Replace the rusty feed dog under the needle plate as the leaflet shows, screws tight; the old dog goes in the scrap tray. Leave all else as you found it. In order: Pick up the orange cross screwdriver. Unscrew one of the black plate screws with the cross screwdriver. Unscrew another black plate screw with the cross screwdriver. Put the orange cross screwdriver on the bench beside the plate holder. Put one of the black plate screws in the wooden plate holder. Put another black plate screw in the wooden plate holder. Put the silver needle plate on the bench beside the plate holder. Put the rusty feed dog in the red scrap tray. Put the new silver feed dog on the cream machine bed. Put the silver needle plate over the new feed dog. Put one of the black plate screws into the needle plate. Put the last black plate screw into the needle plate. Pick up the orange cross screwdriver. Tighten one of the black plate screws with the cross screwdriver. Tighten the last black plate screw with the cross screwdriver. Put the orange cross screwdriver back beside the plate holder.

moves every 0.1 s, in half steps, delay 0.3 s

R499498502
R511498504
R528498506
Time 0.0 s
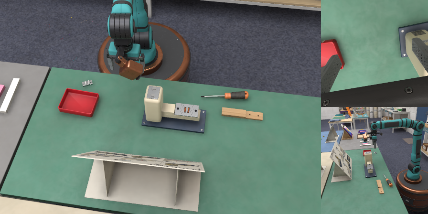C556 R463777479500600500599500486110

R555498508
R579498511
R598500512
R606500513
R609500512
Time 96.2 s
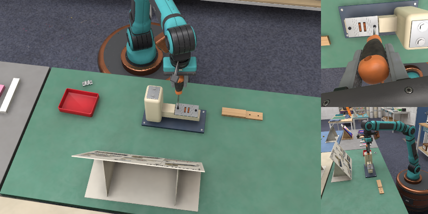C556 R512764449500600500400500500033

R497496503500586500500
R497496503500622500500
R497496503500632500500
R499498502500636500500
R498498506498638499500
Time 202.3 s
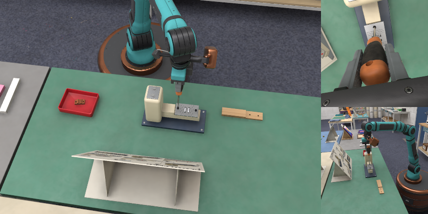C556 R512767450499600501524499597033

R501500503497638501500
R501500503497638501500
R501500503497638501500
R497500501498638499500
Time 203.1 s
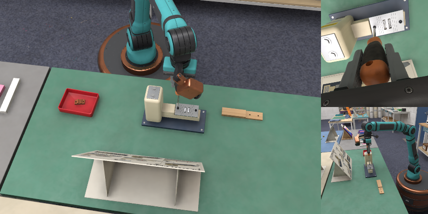C556 R513767450500600500597500476033

R499500502497636501500
R500500500499630502500
R500500500499594502500
R497500501500552500500
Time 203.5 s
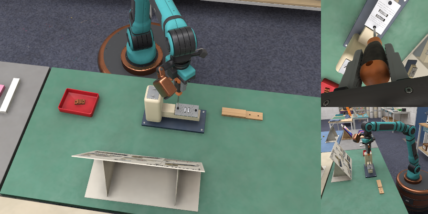C556 R513767450500600500552500414033

hold
hold
hold
hold
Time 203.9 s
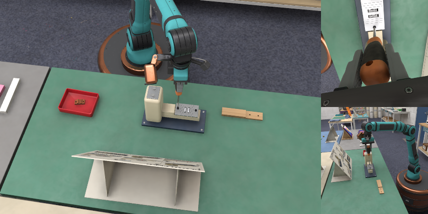C556 R513767450499600500495500400033

R497494501
R497488501
R497482501
R497478503
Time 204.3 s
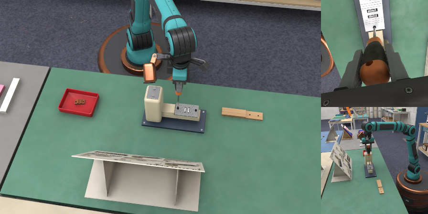C556 R513767450500600500493500400033

R499482504
hold
hold
hold
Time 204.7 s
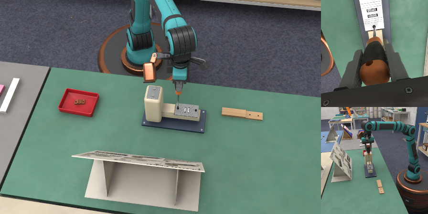C556 R513765449500600500493500400033

R499496504500456500500
R499496504500414500500
R498496506500378500500
R499496504500368500500
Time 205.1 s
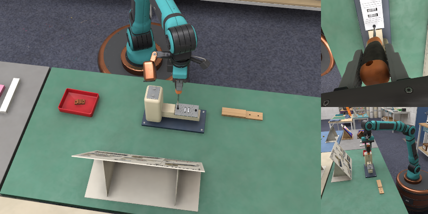C556 R513764450500600500494500400033

R495496507498364499500
R496496505498362499500
R497498503500362500500
R497498503500362500500
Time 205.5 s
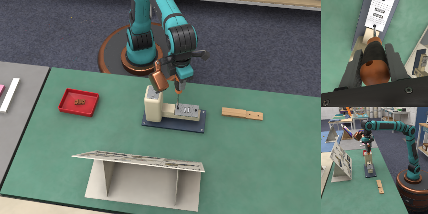C556 R513764450500600500547500412033

R497498503500364500500
R495496502501364498500
R495494502501364498500
R497496503500362500500
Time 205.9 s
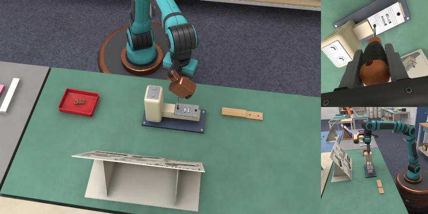C556 R513764450499600500596501472033

R497498501500362500500
R497496503500362500500
R498496499502364501500
R498496499502364501500
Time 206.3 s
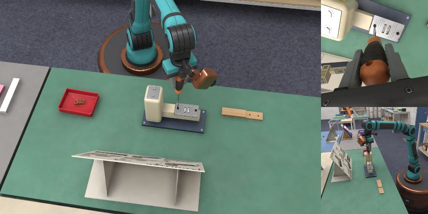C556 R512764450500600500583500556033

R499498497502364501500
R498498499502362501500
R497498503500362500500
R499496504500362500500
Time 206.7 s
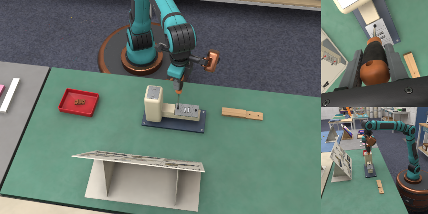C556 R512764450500600500529500596033

R499496504500362500500
R501496498502362501500
R503498499501364503500
R502498501501370503500
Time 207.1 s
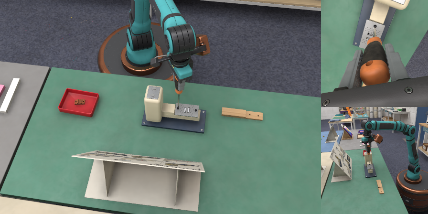C556 R512764450500600499444500583033

R499502504500406500500
R497508503
R495512502
R499514502499504502500
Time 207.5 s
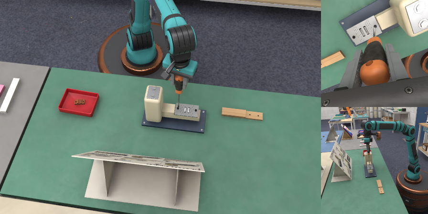C556 R513764449500600500404500530033

R499508502499542502500
R497502501500586500500
R497500503498618499500
R494500504499634497500
